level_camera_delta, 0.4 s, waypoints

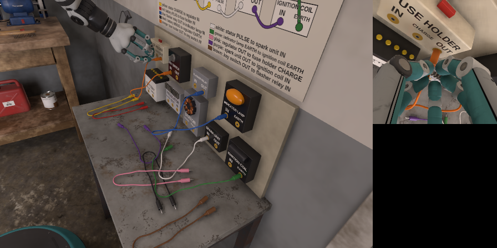R -125 314 851, 75 61 26, 27 8 -96, 16, tips 0 -16 147, 15 -5 147, 9 12 146, -9 13 147, -16 -5 146. Base. Camera 553, 3 59 80, 100 -5 0

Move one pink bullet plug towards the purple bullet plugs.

R477482478509513505520t500489500i511497500m507510500r493509500l490497500 B500500500
